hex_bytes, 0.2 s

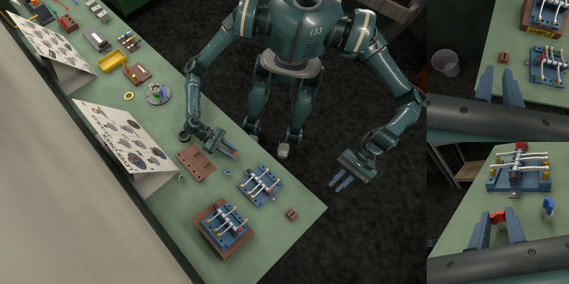R 8 1015 440, 80 41 -45, -49 -1 -87, 23. L 350 882 249, -57 64 -51, -66 0 75, 16. Base. Camera 1062, -7 90 44, 100 7 0

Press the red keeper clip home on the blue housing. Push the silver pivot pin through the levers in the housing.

7F9800803800800800FFF800800800800800800DAF800800800
